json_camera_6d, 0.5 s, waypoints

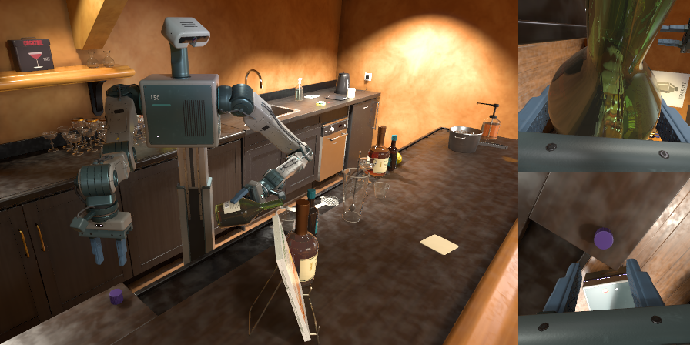R -361 211 892, -1 93 37, -100 -4 7, 47. L -71 140 1282, -61 53 -58, -22 -82 -52, 95. Camera 662, 0 -92 -38
{"right": {"position": [-0.361, 0.211, 0.892], "rotation": [-0.082, 0.366, -0.927, -0.997, -0.036, 0.074], "gripper": 0.047}, "left": {"position": [-0.071, 0.140, 1.282], "rotation": [0.759, 0.188, -0.623, -0.223, -0.825, -0.520], "gripper": 0.095}}

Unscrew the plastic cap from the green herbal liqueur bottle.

{"right": {"position": [-0.361, 0.210, 0.893], "rotation": [-0.082, 0.368, -0.926, -0.997, -0.033, 0.075], "gripper": 0.047}, "left": {"position": [-0.069, 0.127, 1.279], "rotation": [0.756, 0.265, -0.598, -0.112, -0.848, -0.517], "gripper": 0.085}}
